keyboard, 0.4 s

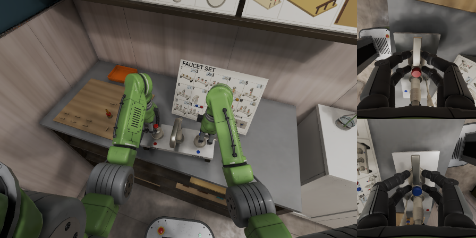R 117 661 372, -6 100 1, -22 0 -98, 22, tips 18 -20 146, 18 19 146, -18 19 147, -18 -19 147. L -119 660 420, 6 100 -1, 20 0 98, 19, tips 18 17 146, 18 -18 147, -18 -19 147, -18 19 147. Base. Head 6 55. Camera 1601, 0 82 57, 100 0 0

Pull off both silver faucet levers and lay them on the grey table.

R> x22 thumb 0 5 1 index 0 -6 0 middle 0 2 0 ring 0 -1 0 L> x19 thumb 0 -3 -1 index 0 7 -1 middle 0 3 -1 ring 0 -3 -1
